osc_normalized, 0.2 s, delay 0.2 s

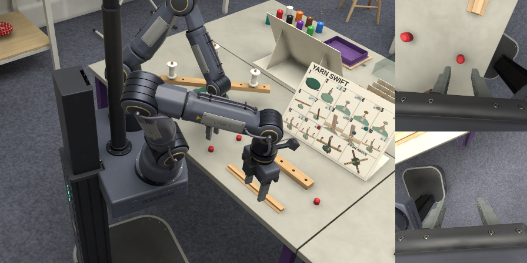R 208 -477 313, 0 0 -100, 0 -100 0, 58. L 333 -17 89, 0 0 -100, -90 -43 0, 38. Base. Camera -362 -1153 1260, 36 66 -66, 90 -43 7

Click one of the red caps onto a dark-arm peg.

[0.000, 0.000, 0.000, 0.000, 0.000, 0.000, -0.05, 0.001, 0.000, -0.039, 0.002, -0.002, -0.010, 0.32, 0.000, 0.000, 0.000]
